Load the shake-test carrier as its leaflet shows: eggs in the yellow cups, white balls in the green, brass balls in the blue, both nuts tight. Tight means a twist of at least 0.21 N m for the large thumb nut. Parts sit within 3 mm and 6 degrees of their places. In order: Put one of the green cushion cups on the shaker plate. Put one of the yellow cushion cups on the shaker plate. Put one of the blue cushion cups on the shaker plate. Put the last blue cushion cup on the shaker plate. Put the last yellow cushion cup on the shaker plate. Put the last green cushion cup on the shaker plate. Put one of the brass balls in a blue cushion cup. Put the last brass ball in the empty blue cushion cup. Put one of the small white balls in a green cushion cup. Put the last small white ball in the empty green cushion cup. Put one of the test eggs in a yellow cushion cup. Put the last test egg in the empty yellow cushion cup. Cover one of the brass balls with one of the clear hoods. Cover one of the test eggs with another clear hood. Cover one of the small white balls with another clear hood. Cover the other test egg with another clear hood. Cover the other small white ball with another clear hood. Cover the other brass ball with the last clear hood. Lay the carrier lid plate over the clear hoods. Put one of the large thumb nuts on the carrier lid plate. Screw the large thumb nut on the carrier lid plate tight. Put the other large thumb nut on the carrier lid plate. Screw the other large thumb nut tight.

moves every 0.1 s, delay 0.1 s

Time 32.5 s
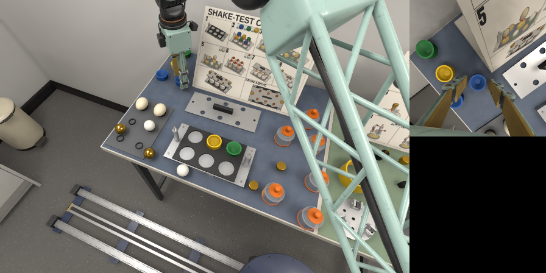C559 R473660423500600500539500408065e520520330

hold
hold
hold
R500500500500500500496
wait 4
R500493500
R500486500
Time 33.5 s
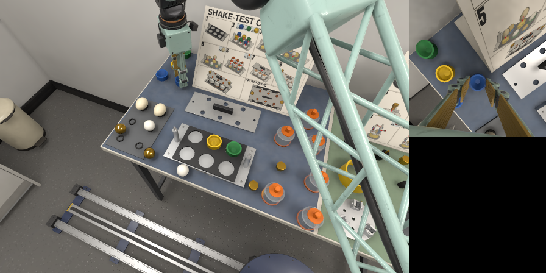C559 R473660423500600500539500408050e520520330

R500477500
R501472498
R504466491
R507466482
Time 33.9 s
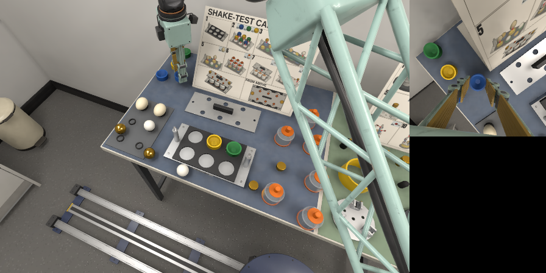C559 R473650422500600500539500408050e522513326

R512476470
R515489462
R516497458
R516498456
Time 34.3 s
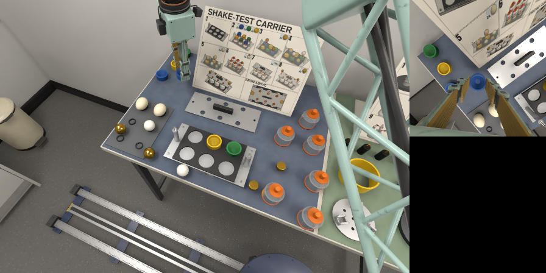C559 R478642409499600501538502408050e527498314

R517499456
R517500457
R517500457
R517500457
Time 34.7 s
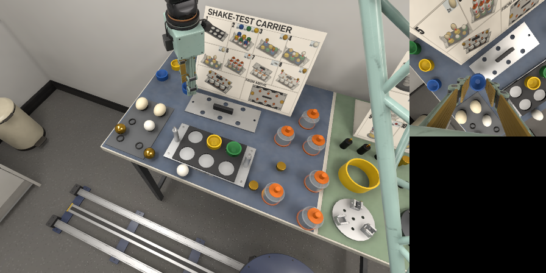C559 R485641390499600502538502408050e532487303

R515500457
R512501457
R507503455
R503506455
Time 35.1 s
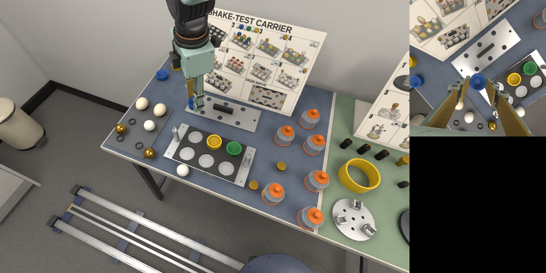C559 R491642371500600501538501408050e535478292

R499510459
R497514465
R497518475
R499520485
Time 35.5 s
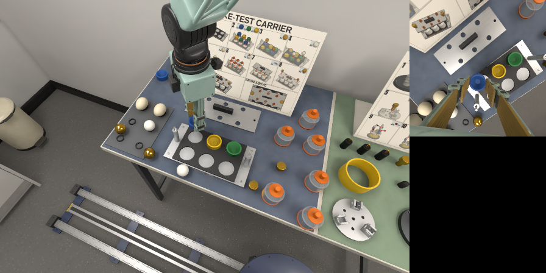C559 R490647355500600501538501408050e532475286

R499519493
R499515497
R500508499
hold
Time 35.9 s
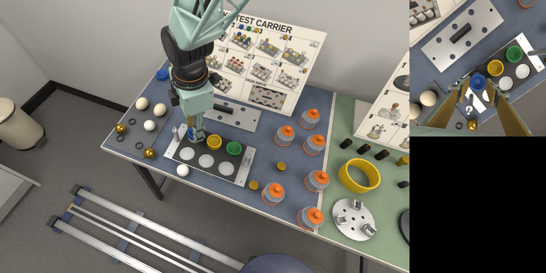C559 R490654352501600500539499408050e530478289

hold
hold
hold
hold
R500502500
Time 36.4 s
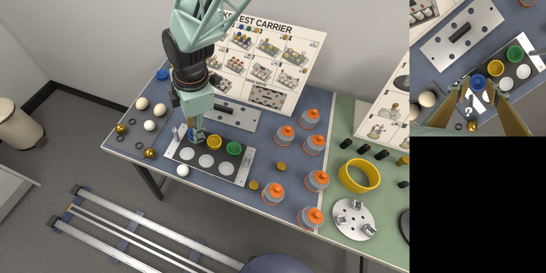C559 R490654352500600500539500408050e530478289

R499503500
R499503500
R500503500
R500503500
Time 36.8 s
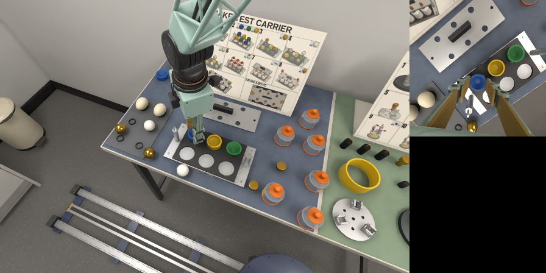C559 R490656352500600500539500408050e530479290

R500503500
R500503500
hold
R500502500
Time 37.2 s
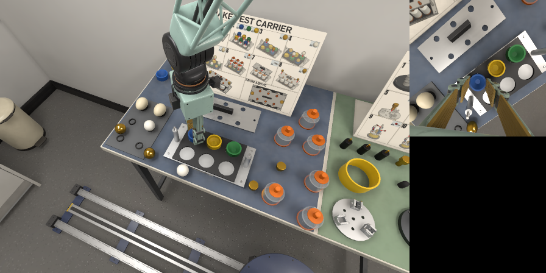C559 R490656352500600500539500408050e530479291

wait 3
R500501501
R500502501
hold
hold
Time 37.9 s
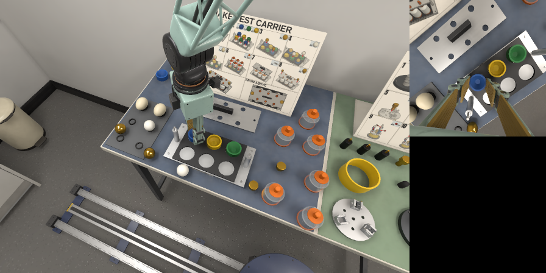C559 R490657352500600500538500408050e529479291

hold
hold
R500501500500500500514
R500501500500500500508
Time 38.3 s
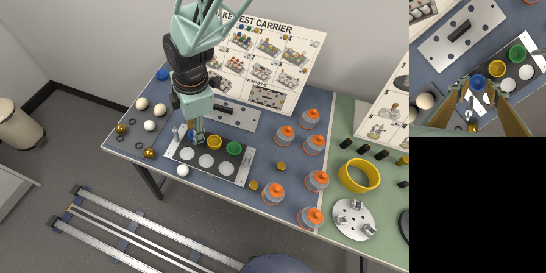C559 R490657352500600500539500408050e529479291

hold
hold
hold
hold
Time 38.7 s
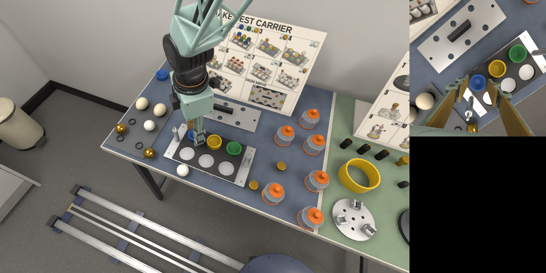C559 R490657352500600500539500408058e529479291

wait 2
R500495500
R500489500500500500512
R500482501
R500478503
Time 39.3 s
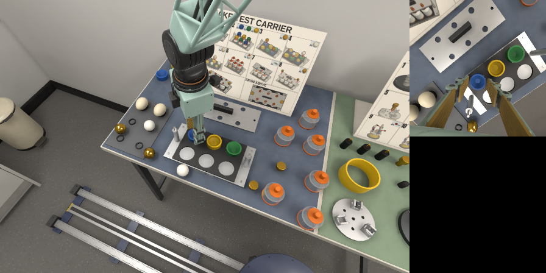C559 R490653352500600500539500408067e531477289

R498476510
R494478520
R490485533
R488492542
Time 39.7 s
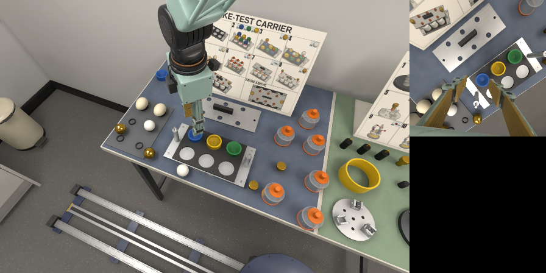C559 R488643360500600500539500408070e533477288

R485498547
R483500546
R479500545
R476501543
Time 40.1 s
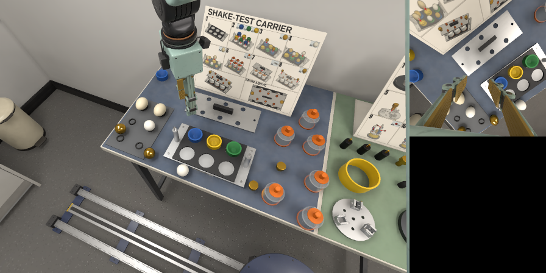C559 R481642379501600498539498408070e528486300

R475502543
R475503543
R475503543
R474502543
